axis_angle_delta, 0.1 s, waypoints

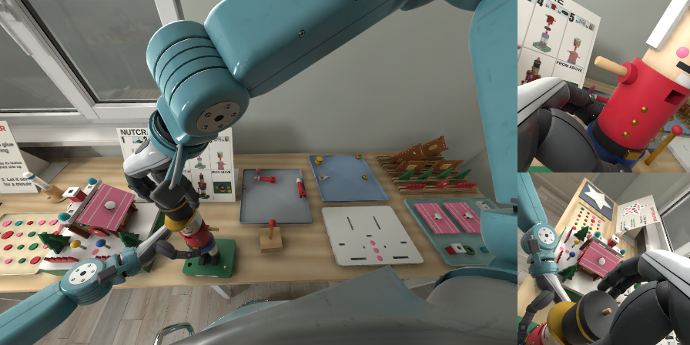R 319 78 365, -1 -1 -100, 52 85 -1, 68, tips 15 5 124, 24 88 125, 6 88 126. L 325 85 155, -26 -90 -34, -96 27 1, 48, tips 15 -13 124, 24 -76 126, 7 -77 126. Base. Head -16 48. Camera 111 -23 624, 64 -18 -74, -28 -96 0

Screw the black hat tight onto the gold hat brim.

right position: 0.0 0.1 0.0; rotation: 0.00 0.00 1.00 30.0; gripper: 6.9; thumb: 0.0 0.0 0.0; index: 0.0 0.1 0.0; middle: 0.0 0.1 0.0
left position: 0.0 0.0 0.0; rotation: 0.33 -0.71 -0.62 0.8; gripper: 3.2; thumb: 0.3 -2.4 -0.4; index: -0.1 1.2 -0.2; middle: -0.1 1.2 -0.3
base: 0.0 -0.1 0.0
head: 0.7 -0.4
